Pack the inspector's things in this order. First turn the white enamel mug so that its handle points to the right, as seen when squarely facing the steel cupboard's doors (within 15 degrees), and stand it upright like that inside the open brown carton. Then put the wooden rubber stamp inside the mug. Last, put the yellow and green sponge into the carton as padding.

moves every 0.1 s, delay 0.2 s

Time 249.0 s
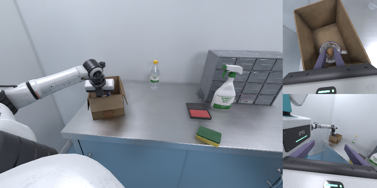C530 R556540258431514571572497570128e593589164 L450605411497587549600500506030e400554325

hold
hold
hold
hold
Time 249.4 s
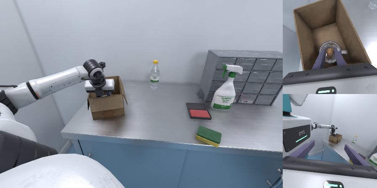C530 R556540258431514571572497570128e593589164 L450605411497587549600500505036e400554325

hold
L500485500
L500469500
L500458499498500500500
L502453498496500500505
L513457493495502500500
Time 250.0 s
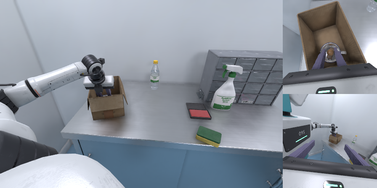C530 R556540258431514571572497570128e593589164 L450596411497587549600500505036e401552327

L526464487496504499513
L536474483497505499500
L543483480498506499507
L547491479499507499500
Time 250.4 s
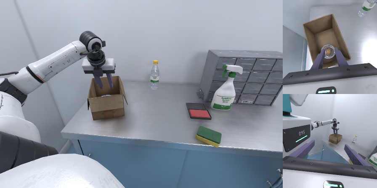C530 R555540258431514571572497570128e593589164 L458578407500590543600499501049e406546333

L548496478499507498507
L548501478499507497500
L547506478499508497508
L547510478499508498500
